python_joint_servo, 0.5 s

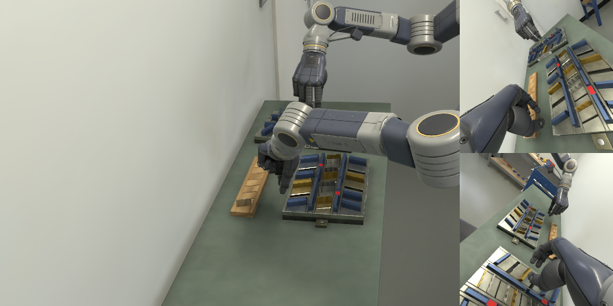R joints 43 59 -63 75 85 -87 -62, 518 -168 103, 0 0 -100, 9 100 0, 16, tips 15 31 125, 24 62 125, 6 62 125, -10 40 66, -22 39 60. L joints 53 75 -98 80 106 -46 -57, 547 170 70, 15 -4 -99, -34 94 -9, 3, tips 15 -34 125, 16 -59 125, 6 -43 73, -10 -41 66, -21 -39 59. Torso joints 647. Base. Camera 305 1344 759, 26 -85 -45, -97 -25 -8
right.servo_j([0.745, 1.036, -1.102, 1.308, 1.490, -1.520, -1.079])
right.gripper.move(0.016)
right.move_thumb(0.015, 0.031, 0.125)
right.move_index(0.024, 0.062, 0.125)
right.move_middle(0.006, 0.062, 0.125)
right.move_ring(-0.010, 0.040, 0.066)
right.move_little(-0.022, 0.039, 0.060)
left.servo_j([0.923, 1.315, -1.707, 1.404, 1.857, -0.796, -0.995])
left.gripper.move(0.003)
left.move_thumb(0.015, -0.034, 0.125)
left.move_index(0.016, -0.059, 0.125)
left.move_middle(0.006, -0.043, 0.073)
left.move_ring(-0.010, -0.041, 0.066)
left.move_little(-0.021, -0.039, 0.059)
torso.move(0.647)
base.move(0.000, 0.000, 0.000)

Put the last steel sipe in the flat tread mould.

right.servo_j([0.748, 1.037, -1.101, 1.314, 1.491, -1.522, -1.076])
right.move_index(0.024, 0.061, 0.125)
right.move_middle(0.006, 0.061, 0.126)
right.move_little(-0.021, 0.039, 0.060)
left.servo_j([0.662, 1.298, -1.570, 0.944, 1.981, -0.954, -1.272])
left.move_index(0.015, -0.059, 0.125)
left.move_middle(0.006, -0.043, 0.074)
left.move_ring(-0.010, -0.040, 0.066)
left.move_little(-0.021, -0.040, 0.059)
torso.move(0.646)
